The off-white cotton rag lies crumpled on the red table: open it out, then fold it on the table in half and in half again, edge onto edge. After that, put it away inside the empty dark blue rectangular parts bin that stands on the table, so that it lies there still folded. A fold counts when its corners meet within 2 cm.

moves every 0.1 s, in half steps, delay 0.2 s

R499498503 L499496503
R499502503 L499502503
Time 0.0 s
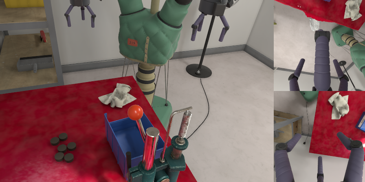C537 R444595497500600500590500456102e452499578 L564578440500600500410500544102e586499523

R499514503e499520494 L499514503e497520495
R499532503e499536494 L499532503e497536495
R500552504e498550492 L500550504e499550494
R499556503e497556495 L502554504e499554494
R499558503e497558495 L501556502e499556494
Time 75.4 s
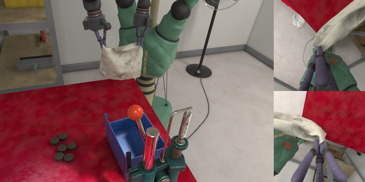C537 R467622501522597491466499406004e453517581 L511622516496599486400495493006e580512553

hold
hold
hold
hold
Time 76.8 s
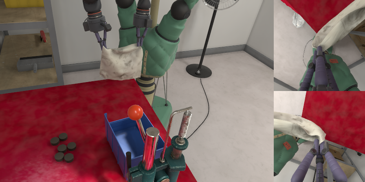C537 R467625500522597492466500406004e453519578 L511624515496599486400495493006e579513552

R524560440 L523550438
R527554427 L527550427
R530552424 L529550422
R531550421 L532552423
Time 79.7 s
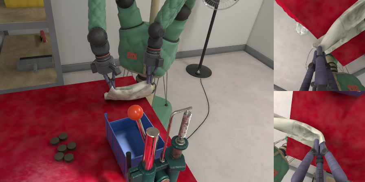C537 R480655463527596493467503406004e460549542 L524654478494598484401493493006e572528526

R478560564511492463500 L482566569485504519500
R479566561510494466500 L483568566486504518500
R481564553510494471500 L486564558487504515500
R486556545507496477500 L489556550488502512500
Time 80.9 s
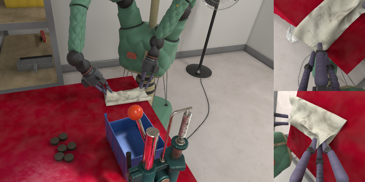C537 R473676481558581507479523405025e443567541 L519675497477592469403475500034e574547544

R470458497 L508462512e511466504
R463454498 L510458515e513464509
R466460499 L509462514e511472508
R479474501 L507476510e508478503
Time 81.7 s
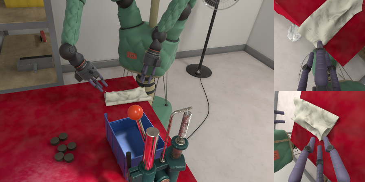C537 R466667480558581506479523405028e441563544 L521668500477592469403475500038e577539545

hold
hold
R503496501
L502498499
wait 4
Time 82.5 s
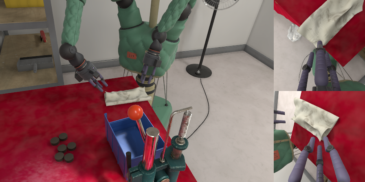C537 R467667480558581507479523405028e441563544 L521668499477592469403476500038e577539545

R506496499495494498503 L503496501502502504500
R512496497490484498508 L505496502504506505503
R521494492481470493500 L509498500508510507500
R530494488476456492514 L513498500511514510504
R535492485470448488500 L514498498515516513500
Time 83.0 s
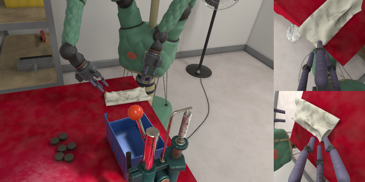C537 R468667479559580507486519403036e442564543 L522668499474592472404474502038e578538543

R541492483465442488506 L517498498517518512505
R541492483465440488500 L519500498517518512500
R541490483465440488507 L519500498517518512500
R541490483465440488500 L517500498518518514500
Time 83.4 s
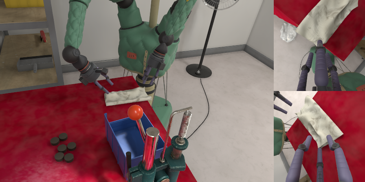C537 R474666476561578512519500402049e446567540 L525668499466592483406467509044e580535532

R541490483465442488505 L517498498518518514504
R539494484467444487500 L516500497513518514500
R535494485470448488500 L518502496507520514500e527510445
R528500489476460492500 L518504496494522516500
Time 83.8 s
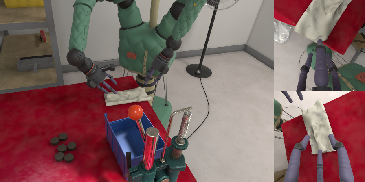C537 R481665473561577518550480416060e451570536 L528668498457590497410458515048e584532517

R520502495484474494500 L520504495481522520500
R513508498490486498500 L519506493468522522500
R505512502 L521508492458522524500
R503516501 L520512490453524527500
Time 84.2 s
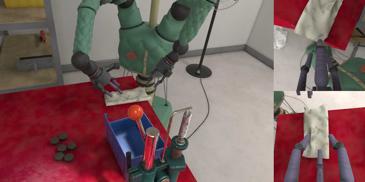C537 R485666471561577521564469430060e454573533 L531669497447585497418450529048e590536518

R501518502 L523514489447526528500
R501520502 L525514488445526529500
R503518501 L526514490443526530500
R504516498 L522516491449524531500
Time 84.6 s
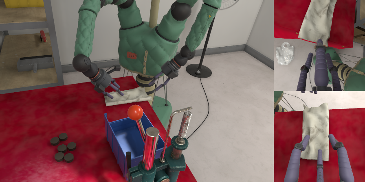C537 R486669471560577521565468431060e455576533 L535672495433572483433450554048e596545526

R505512493 L517522494457518532500
R505506487499500498500 L513526498468512531500
R507502481 L510530502479504530500
R507498479500500500505 L504530503485502529500
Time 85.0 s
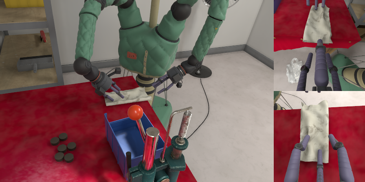C537 R487672470560577521564468431060e456579532 L538676493419552475449456574048e603559524

R508492480500500500500 L497530499491500527500
R506484484500500500509 L488528499493500521500
R498468492 L483522497
R492456497 L479514499
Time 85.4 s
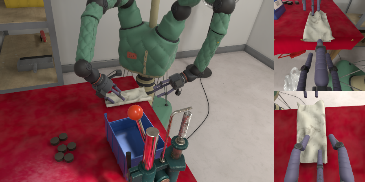C537 R488671466561577521564468431070e458582530 L538682493411537473457453577048e607573520

R487450500 L486504498
R486456502 L491500500500500500500
R490470503
L498498501
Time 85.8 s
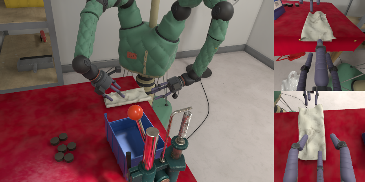C537 R486665465561577521564468431069e457578531 L535684493410534472458453578048e606577519

hold
hold
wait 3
R497498504
hold
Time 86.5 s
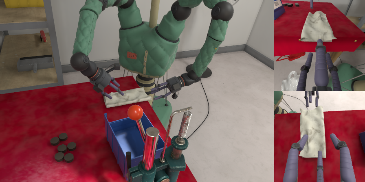C537 R486663465561577521564468431069e457578531 L535684493410534472458453578048e606577519

hold
R499496503
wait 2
R497498508504510505500
R496502511511522510497
R493506517521538516500
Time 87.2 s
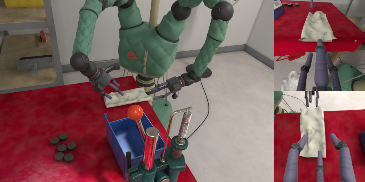C537 R485663465561577521564468430069e457577531 L535684492410534472458453578048e606577519

R491508522528550522496
R489510523532558525500
R490510525534560528500
R490512525534562528500
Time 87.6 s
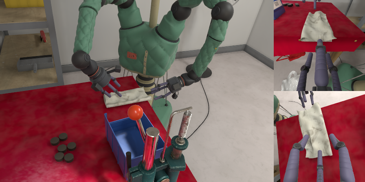C537 R484665468557581517546486412065e455571534 L535684493410534472458453578048e606577519

R492510524534562528496
R489512523534562528500
R491514522531558527500
R492524520526548521500
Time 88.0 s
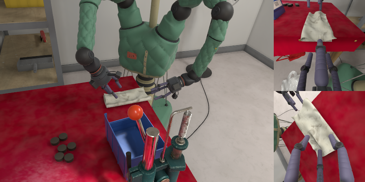C537 R483667472549586514512510401061e455566536 L535684493410534472458453578048e606577519

R494534514519534515500
R495538509
R498536505504508505500
R499522503
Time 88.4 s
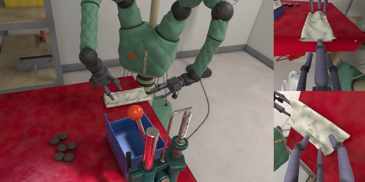C537 R482673474543589515487523403061e455566536 L535684493410534472458453578048e606577519

R501512502498500501505
R503504501
R504502500500500500511
R505500497
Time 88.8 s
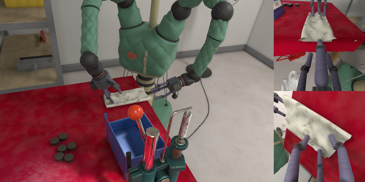C537 R482676474542589515486522403065e456568535 L535684493410534472458453578048e606577519

R507500497500500500506
R509500496
R509500496499500498506
R509500496
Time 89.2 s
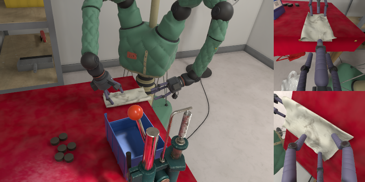C537 R483676473542589515486523404078e456569534 L535684493410534472458453578048e606577519

R508500498500500500506
R510500497
R510500497500498500506
R510500497
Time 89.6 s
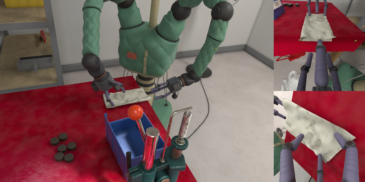C537 R484677472542589515486523404090e457570534 L535684492410535472458453578048e606577519

R507500497
R506500499
R504498500499500498505
R504494500
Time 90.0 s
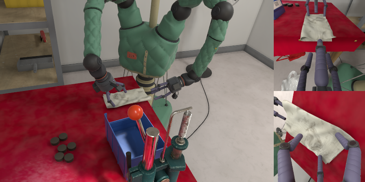C537 R485677471542589515487523404096e458571533 L535684493410534472458453578048e606577519

R504488500
R503474501
R501458502500500500490
R495444503
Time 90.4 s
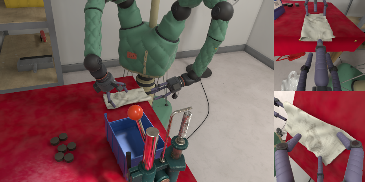C537 R486676471543589515487523404101e459570533 L535684492410535472458453578048e606577519

R492440506500500500491
R492454506
hold
hold
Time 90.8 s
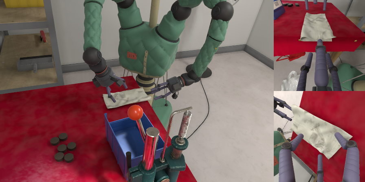C537 R485667472543589515487522403091e458564535 L535684493410534472458453578048e606577519

hold
hold
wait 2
R516504510
R537510518500496500500
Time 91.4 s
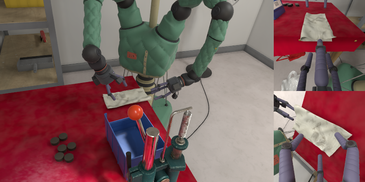C537 R485666472543589515487523404092e458563536 L535684493410534472458453578048e606577519

R570520531500494500500
R592526538500490500500
R594530539500490500500
R580532532498492501500
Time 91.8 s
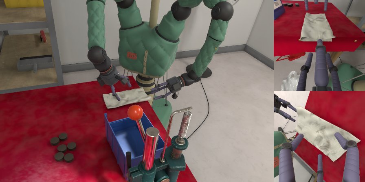C537 R495670475542589517489523403092e462562535 L535684493410534472458453578048e606577519

R551532522
R526528512
R512518507
R510508506
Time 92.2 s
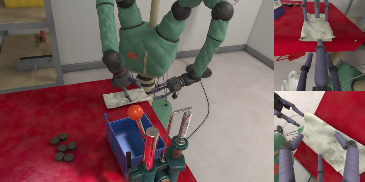C537 R505676479541589518493522403092e468563534 L535684493410534472458453578048e606577519

R512500507500500500497
R516500510500500500510
R515498508
R509494505
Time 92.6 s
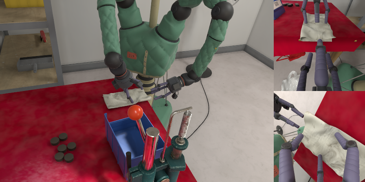C537 R507677480541590518493522403093e469563533 L535684493410534472458453578048e606577519

R496478500
R480462496499500498493
R467448491
R465448492
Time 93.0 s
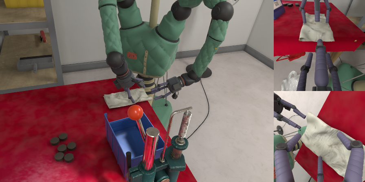C537 R507674480541590517493522403102e469562534 L535684492410534472458453578048e606577519

R473462495
hold
hold
hold
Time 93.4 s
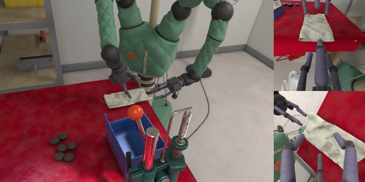C537 R503668479541589517493522403087e467558536 L535684493410534472458453578048e606577519

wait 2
R490488507 L493494499
R477476516501502502500 L483492497500500500504
R454458529499504503500 L471490494
R433444541498506505500 L461490492
R416436552496506506500 L455492490
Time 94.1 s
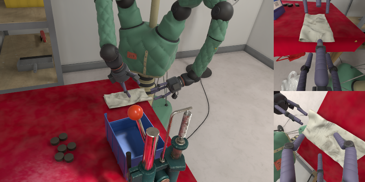C537 R501666480541590517492522403087e464555538 L534683492410534472458453578048e605577518

R408434558497508508500 L456494488
R403434560497508508500 L463494489
R402436563498508510500 L471492492
R399438562498508510500 L482488495
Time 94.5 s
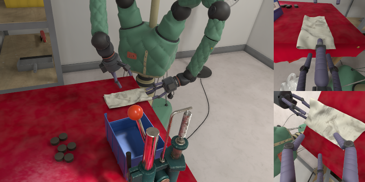C537 R487656488538591514487520403087e456543549 L527683490410534472458453578052e600577516

R400442564498508510500 L491486500500500500493
R395446564498508510500 L496484502
R396450566498508510500 L499484503500500500490
R392458566498508510500 L501486502
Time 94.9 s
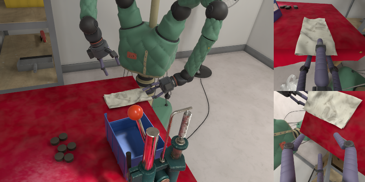C537 R471646498534593510482517403087e449533562 L524681489410535472458453578052e598575516

R393466567498510510500 L502490504498500501490
R389478569498510510500 L504492503498500501490
R389486569498510510500 L504494503500500500490
R389494569498508510500 L504496503500500500490
